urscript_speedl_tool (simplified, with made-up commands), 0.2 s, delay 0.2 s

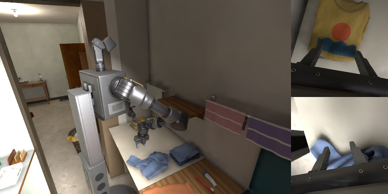R -76 758 977, -14 95 28, 89 0 45, 50. L -158 771 1462, 35 92 17, 54 -5 -84, 80. Base. Camera 874, -2 33 94, 100 5 0

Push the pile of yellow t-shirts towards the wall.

right: speedl(in_tool([0.000, 0.000, 0.000, 0.00, 0.00, 0.00]), a=5)
right: rq_move(140)
left: speedl(in_tool([-0.094, 0.013, -0.029, -0.02, 0.11, -0.04]), a=5)
left: rq_move(88)
set_base([0.000, 0.000, 0.00])
